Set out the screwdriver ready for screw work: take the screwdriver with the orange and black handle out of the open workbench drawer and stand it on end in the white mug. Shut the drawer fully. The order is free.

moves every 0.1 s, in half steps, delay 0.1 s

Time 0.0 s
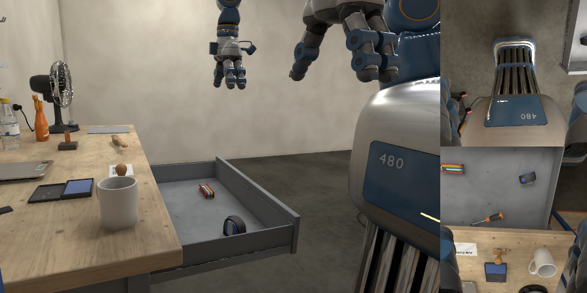C514 R504501445500600500536500407115t500428616i515570617m485570617e563396444 L538495344500600500463500593114t500572616i515429617m485429617e594391325

hold
R500504500 L500504500
R500516500e500518500 L500516500e500518500
R500532502e502534500 L502532500e502534500
R502546500e500544500 L502546500e500544500
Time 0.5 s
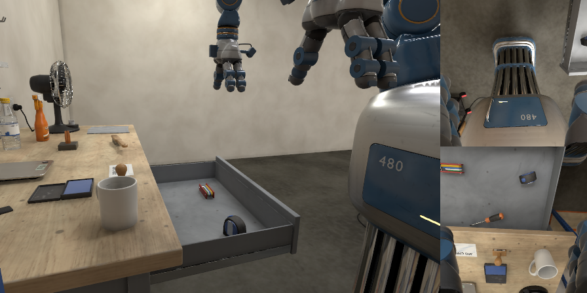C514 R504505445500600500536500407115t500428616i515570617m485570617e563400444 L538499344500600500463500593114t500572616i515429617m485429617e594395325

R500552500e494546501 L500552502e494546501
R500550500e496544501 L500550500e494544501
R500540500e500540500 L500540500e500540500
R502536500e502538500 L500536500e502538500
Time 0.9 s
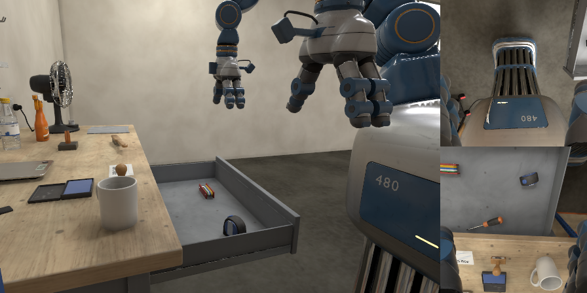C514 R504516445500600500536500407115t500428616i515570617m485570617e562410444 L538510344500600500463500593114t500572616i515429617m485429617e593404326

R502536500e502538500 L502536501e502538500
R500536500e502538500 L502536501e502538500
R500526500e508534500 L500526500e508536498
hold
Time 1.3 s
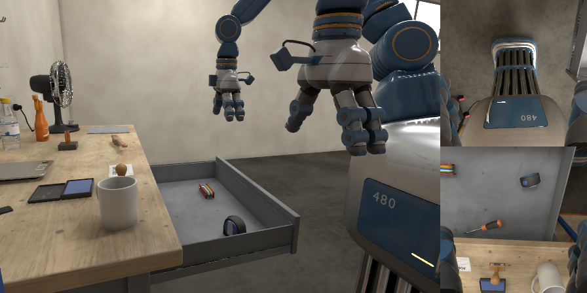C514 R504523445500600500536500407115t500428616i515570617m485570617e563418444 L538517344500600500464500593114t500572616i515429617m485429617e594413325

R502500501 L502500500
hold
hold
hold
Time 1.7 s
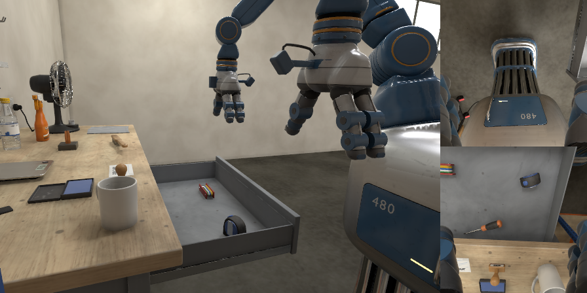C514 R504523445500600500536500407115t500428616i515570617m485570617e563418444 L538517344500600500464500593114t500572616i515429617m485429617e594413325

R493524504499508504500
R487548505500518508500
R480568509498524511500
R474578512499528515500
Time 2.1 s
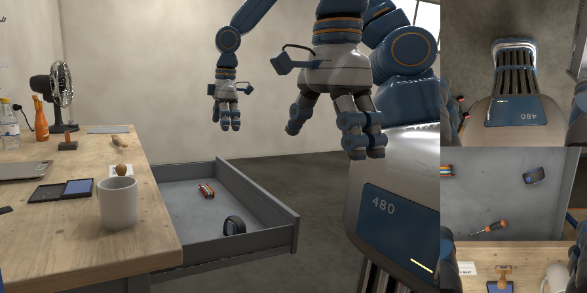C514 R501533447495600500525501403115t500428616i515570617m485570617e557422445 L538517344500600500464500593114t500572616i515429617m485429617e594413325

R474584512500532516500
R474586510500532516500
R474586512500532516500
R472586513498532517500
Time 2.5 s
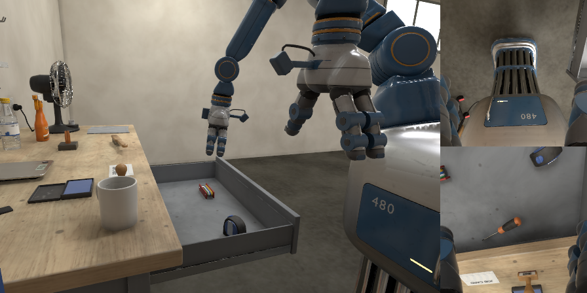C514 R496552449484599502501503400115t500428616i515570617m485570617e545433444 L538517344500600500464500593114t500572616i515429617m485429617e594413325

R472584513498532517500
R472586513500532516500
R472586511500532516500
R472586511500532516500
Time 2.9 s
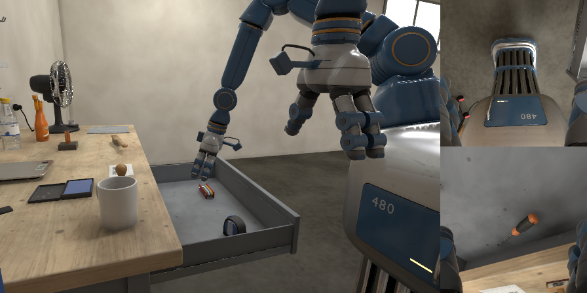C514 R489571452473596507477500403115t500428616i515570617m485570617e534448441 L538517344500600500464500593114t500572616i515429617m485429617e594413325

R472586513500532516500 L500500500
R470588511500532516500
R467584508500530516500
R469578508499528515500
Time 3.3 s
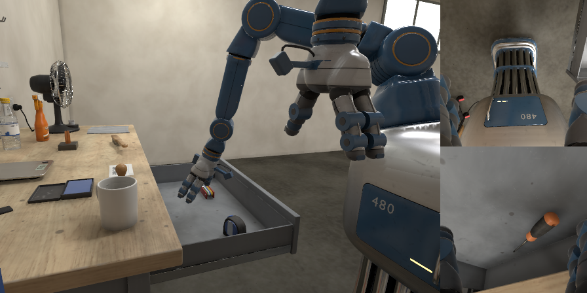C514 R483590455465593514455496411115t500428616i515570617m485570617e525467435 L538517344500600500464500593114t500572616i515429617m485429617e594413325

R474560504500522510500
R480540501500514508500
R487520499
R498506499500502502500
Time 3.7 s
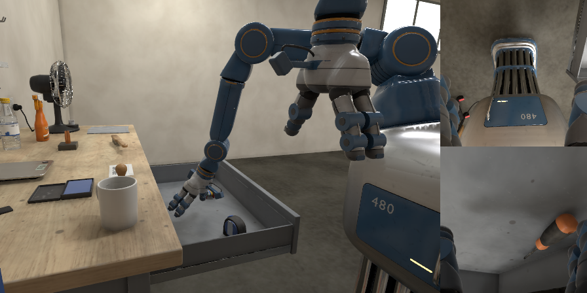C514 R478600455461591518445493417115t500428616i515570617m485570617e522478432 L538517344500600500464500593114t500572616i515429617m485429617e594413325

R500500500
hold
R496500501
R480504495500498498500
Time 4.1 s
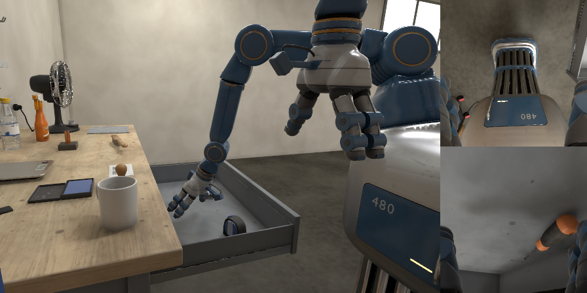C514 R478600455461590518445493417115t500428616i515570617m485570617e522478432 L538517344500600500464500593114t500572616i515429617m485429617e594413325

R462512489497498497500
R447522486497498495500
R442528489
R451530493500498498500
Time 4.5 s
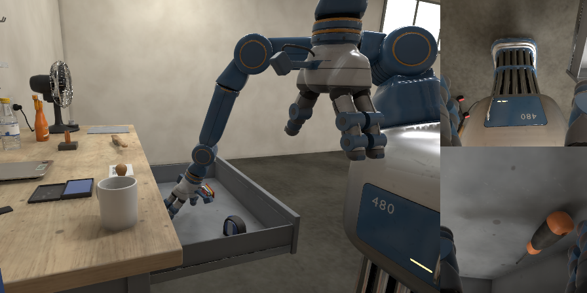C514 R467605453464592516446493416115t500428616i515570617m485570617e521487431 L538517344500600500464500593114t500572616i515429617m485429617e594413325

R464530496
R477526499
R488520501
R494510501
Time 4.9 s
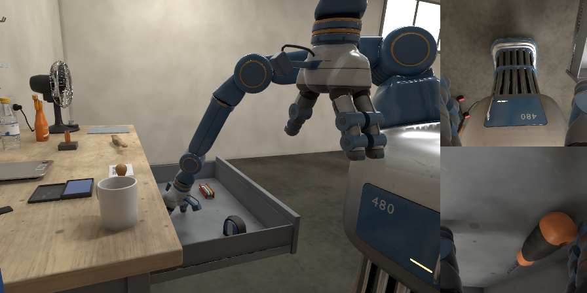C514 R461611452464592516446493416115t500428616i515570617m485570617e522497430 L538517344500600500464500593114t500572616i515429617m485429617e594413325

hold
hold
Rt500501500i500497500m500497500
Rt500505500i500495500m500495500
hold
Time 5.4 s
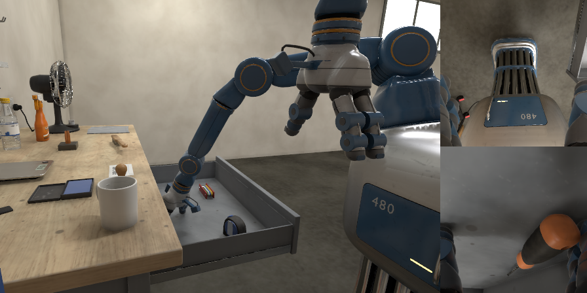C514 R461611452464592516446493416115t500430616i515568618m485568618e522497431 L538517344500600500464500593114t500572616i515429617m485429617e594413325

Rt500505500i500496500m500496500
Rt500502500i500499500m500499500
Rt500507502i500494501m500494501
Rt500513503i500489502m500489502
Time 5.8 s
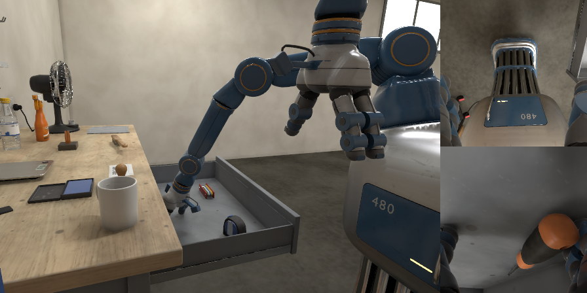C514 R461611452464592516446493416108t500434616i515564618m485564618e522497430 L538517344500600500464500593114t500572616i515429617m485429617e594413325

Rt500521504i500483503m500483503
Rt500525502i500481502m500481502
Rt500523500i500483500m500484500
Rt500519498i500487499m500487499
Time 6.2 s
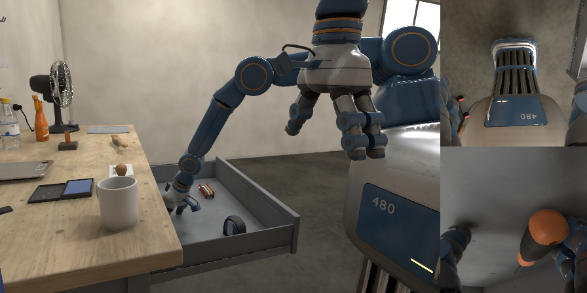C514 R461610453464592517446494416072t500452619i515547620m485547620e522496430 L538517344500600500464500593114t500572616i515429617m485429617e594413325

Rt500515496i500490497m500490497
Rt500513494i500490496m500490496
Rt500504497i500496498m500497498
Rt500495499i501502499m500503499
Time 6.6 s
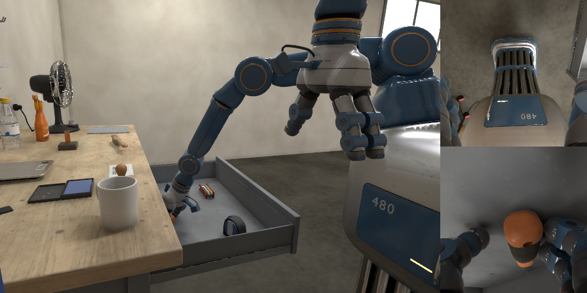C514 R461611452464592516446493416046t500467615i514537617m485536617e522497430 L538518344500600500464500593114t500572616i515429617m485429617e594413325

Rt500491501m500504500
Rt500487501i501510500m500509500
Rt500485501i501515500m500511500
Rt500494501i501506501m500503501
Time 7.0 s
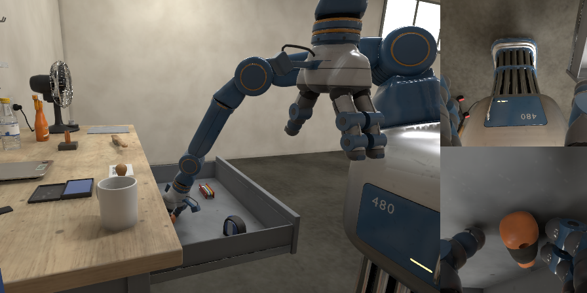C514 R461611452464592516446493416063t500457616i515544617m485543617e522497430 L538517344500600500464500593114t500572616i515429617m485429617e594413325

Rt500497500i501500500
R502504501i500495500m500497500
hold
Rt500505500i500496500m500495499
Ri500495500m500495500
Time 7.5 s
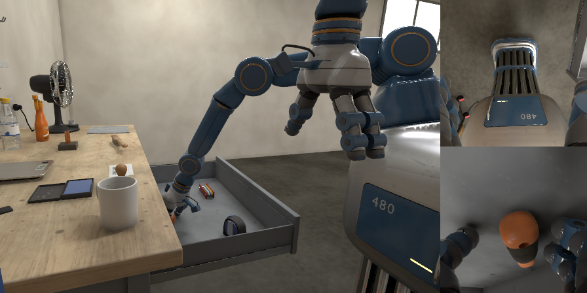C514 R461611452464592516446493416066t500454616i515544617m485543618e522497430 L538517344500600500464500593114t500572616i515429617m485429617e594413325

Rt500511500i500490500m500490500
R500506500t500512500i500488500m500489500
Rt500512500i500488500m500488500
Rt500512500i501488500m500488500
